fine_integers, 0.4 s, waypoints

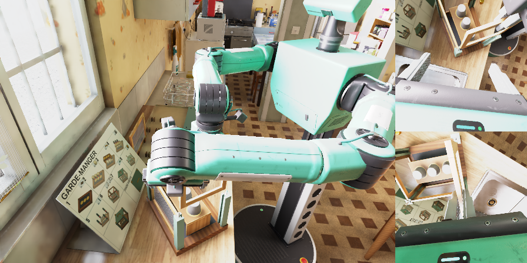R 631 166 369, 0 -1 -100, -10 100 -1, 7. L 746 234 404, -22 -47 -85, -91 41 1, 110. Base. Camera 896 623 837, -37 -74 -56, -90 43 4
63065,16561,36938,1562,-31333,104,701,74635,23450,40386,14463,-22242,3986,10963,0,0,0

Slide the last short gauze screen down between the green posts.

62656,16559,23155,1701,-31350,-12,1,74626,23468,40391,14465,-22246,3981,10963,2,4,3
